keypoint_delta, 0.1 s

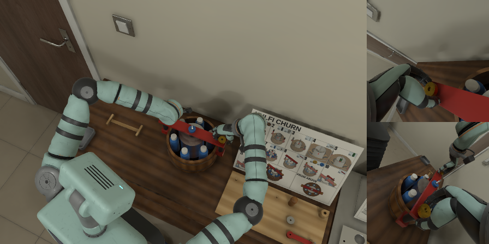R 113 1143 582, 0 100 0, -89 0 46, 36, tips 13 15 105, 18 63 106, 3 64 106. L -121 1147 694, 0 100 -1, 51 -1 -86, 36, tips 13 -15 105, 18 -64 106, 4 -64 106. Base. Camera 1352, -3 86 50, 100 4 0

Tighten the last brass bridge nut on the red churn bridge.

R498500501510500513491500486t500500500i500500500 L502498499510500512486499493t500500500i500500500m500500500 B500500500
